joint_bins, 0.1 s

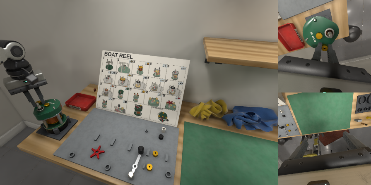R joints 131 64 -98 100 -66 115 -140, 370 -330 362, 0 0 -100, 0 -100 0, 110. L joints 105 73 -111 76 96 -85 -123, 443 509 134, 0 -1 -100, -82 58 0, 19. Torso joints 419. Base. Head 13 36. Camera 126 20 482, 79 18 -58, 23 -97 0

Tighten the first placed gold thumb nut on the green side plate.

128 128 128 128 128 128 128 255 136 127 118 128 131 130 81 0 128 128 128 128 128 128
